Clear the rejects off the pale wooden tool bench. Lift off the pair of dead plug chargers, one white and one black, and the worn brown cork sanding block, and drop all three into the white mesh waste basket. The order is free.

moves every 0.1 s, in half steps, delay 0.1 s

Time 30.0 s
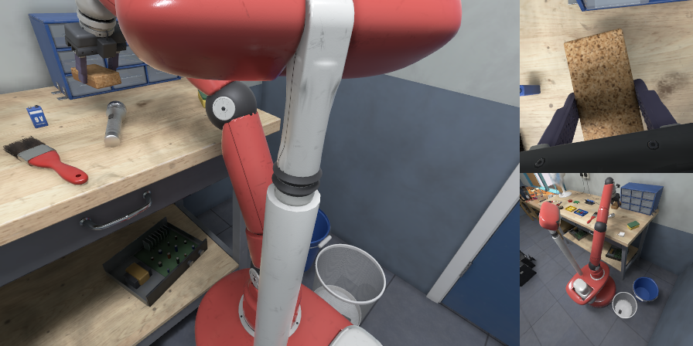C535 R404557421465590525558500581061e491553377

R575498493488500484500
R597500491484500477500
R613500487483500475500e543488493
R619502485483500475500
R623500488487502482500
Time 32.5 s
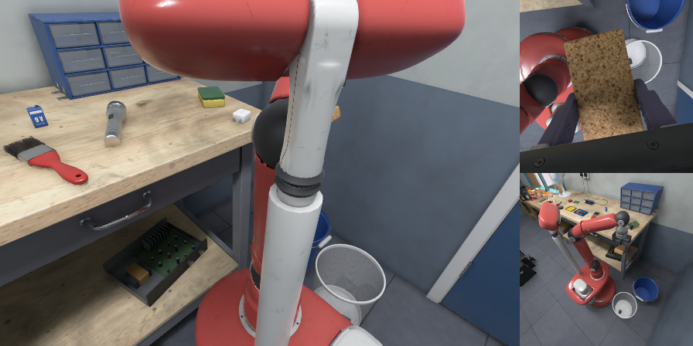C535 R546575408499600500562501579061e514545333

R577580501
R573586501499502498500
R567590500
R561594501
R558596503502502499500
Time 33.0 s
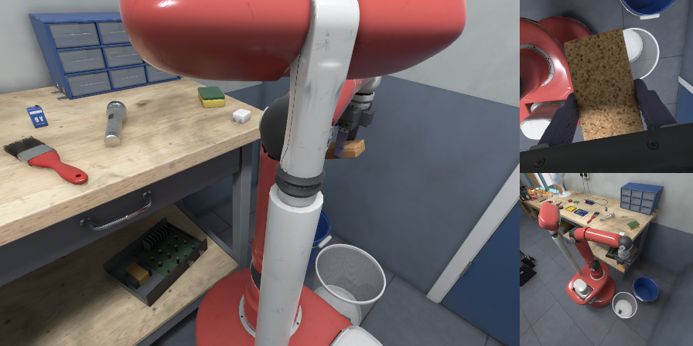C535 R566598408499600499563501578061e517544338

R553598503
R550600503
R548600502501502497500
R543602502
R539604503500502500500
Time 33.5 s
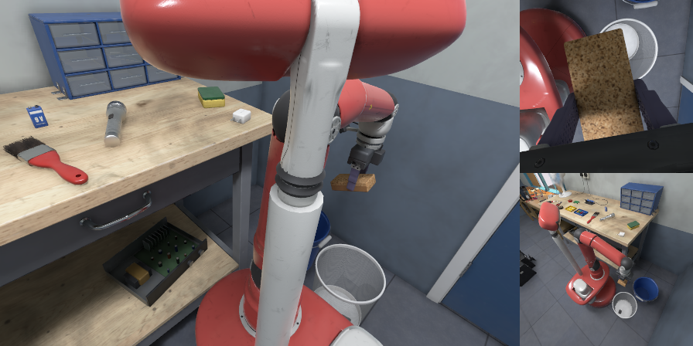C535 R580625408499600500564501577061e523544349

R537606504500502500500
R534606503
R532606502
R527606503e548518565
R525608504
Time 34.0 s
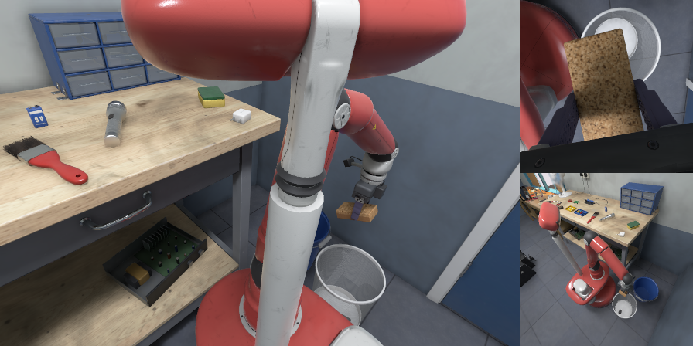C535 R589653408499600499565501576061e533547367

R523610503502502499500
R518610503
R515610502
R513610502
R513610502499502498500
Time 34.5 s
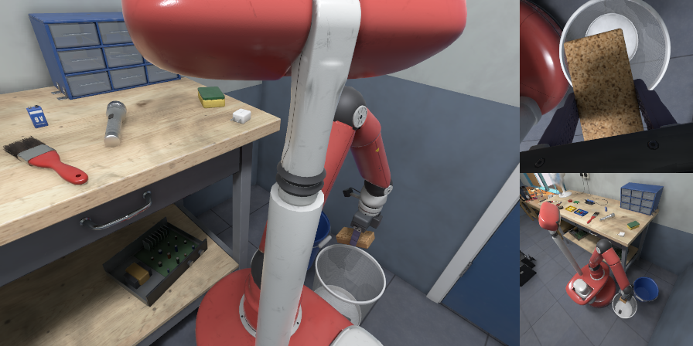C535 R595683409499600500565501576061e550558385

R508610502
R505612501
R503610501
R500610500
R498610501
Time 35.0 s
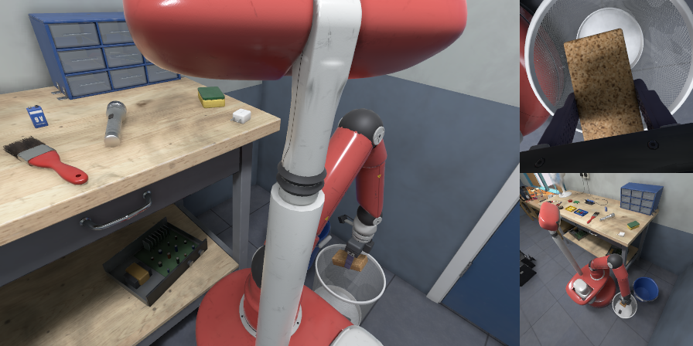C535 R597714409500600499566501575061e569576397

R498600501
R498586501
R500562500
R500540500502500499534
R498518501
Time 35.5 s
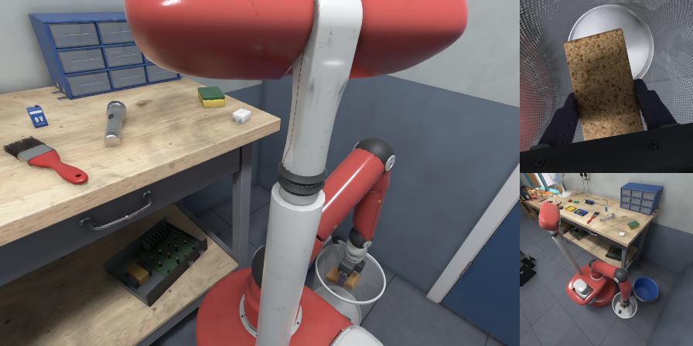C535 R597737409500600499566501575061e581593401

hold
R499500498
hold
hold
R500498500
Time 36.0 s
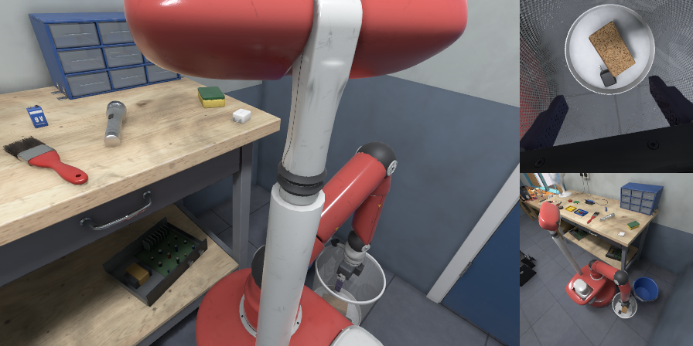C535 R597738409500600500566500575095e582594401

hold
hold
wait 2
R496500500
hold
hold
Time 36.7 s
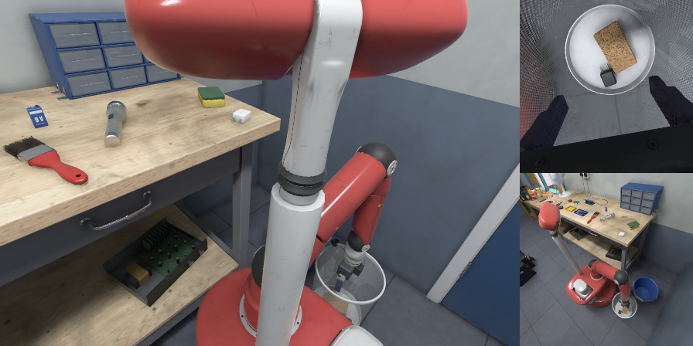C535 R596738409500600500566500575095e582594401

R499498498
hold
R500496500
R500480500
R500458500
R500430500
R500408500
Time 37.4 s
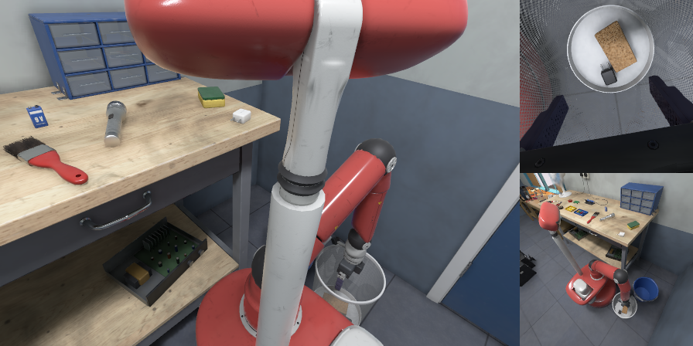C535 R596732409500600500566500575095e578587399

R500394500500502500500e437418477
R500388500500504500500e429418475
R498388501500508500500e424424470
R497388499500512500475e422430467
R495388499500514500500
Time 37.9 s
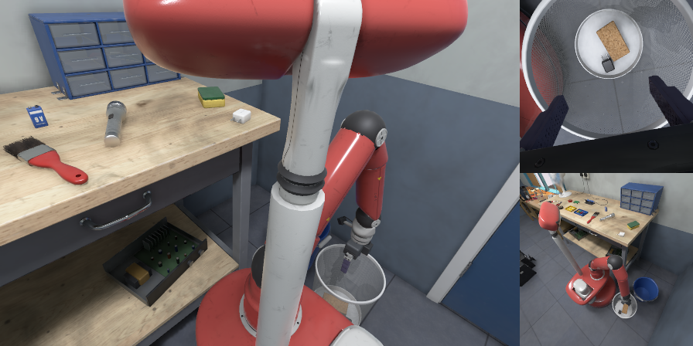C535 R596704409500600500569500572095e559565391

R490388499498514501500
R487388498498516501500
R487388498500518500500
R486388499500520500500
R481390500498520501500
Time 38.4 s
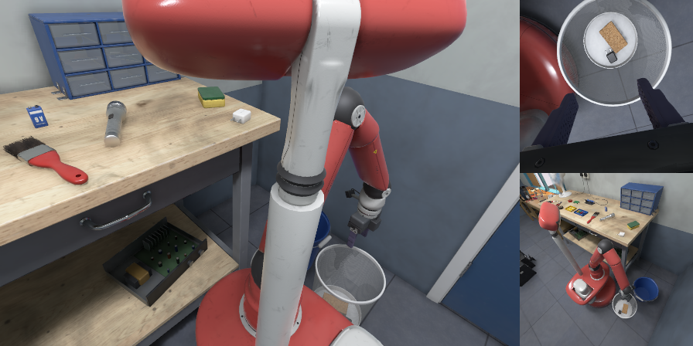C535 R593673409500600501579499561070e539551376

R478390499498522501500
R475390496500522500500
R472390496500524500500
R468392498500524500500
R467394499500524500500
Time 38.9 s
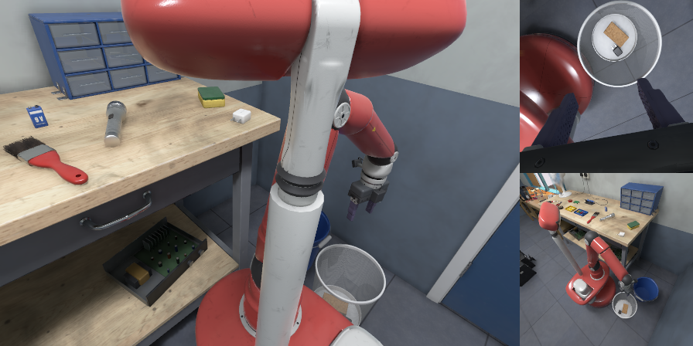C535 R587644408500600500590500543070e527545356

R462394499498524501500
R458396499498524501500
R453396500500526500500
R451398499501526502500
R448400498499526503500
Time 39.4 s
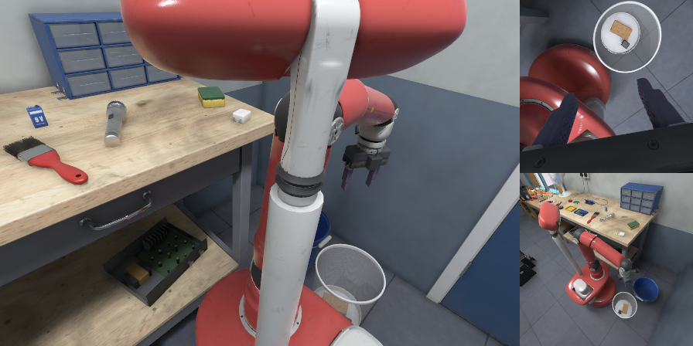C535 R576616408501600501598499521070e520544340

R444404500498524501500
R440406501500524500500
R434408502500524500500
R431410501498526501500
R428414503498524501500e487502494
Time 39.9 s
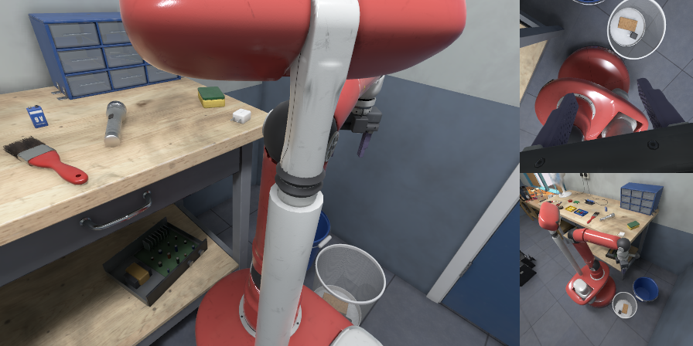C535 R560590407501600500600499498070e517545332

R423418504501524502500e486500496
R419424504501522502500
R415428506503522501500
R408434510507520500500
R405442512512520500500
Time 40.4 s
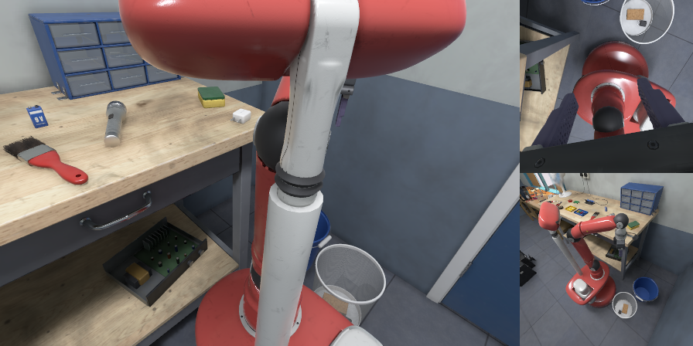C535 R538569408501600502597500476070e514545330

R401450514513520502500
R398458516512518505500
R393472519509516507500
R391484520503514510500
R398492521501512509500
